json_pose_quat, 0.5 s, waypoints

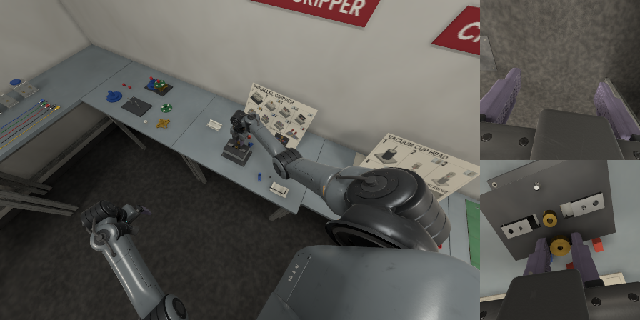R 549 -468 963, 0 -1 -100, 100 4 0, 29. L 587 173 1056, 0 0 -100, 0 -100 0, 94. Base. Camera 200 -49 1791, 29 -35 -89, -77 -64 0
{"right": {"position": [0.549, -0.468, 0.963], "rotation": [0.004, 0.692, 0.722, -0.004], "gripper": 0.029}, "left": {"position": [0.587, 0.173, 1.056], "rotation": [0.000, 1.000, 0.000, 0.000], "gripper": 0.094}, "base": [0.000, 0.000, 0.000]}

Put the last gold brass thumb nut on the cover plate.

{"right": {"position": [0.549, -0.467, 0.963], "rotation": [0.001, 0.562, 0.827, -0.002]}, "left": {"position": [0.587, 0.174, 1.057]}}
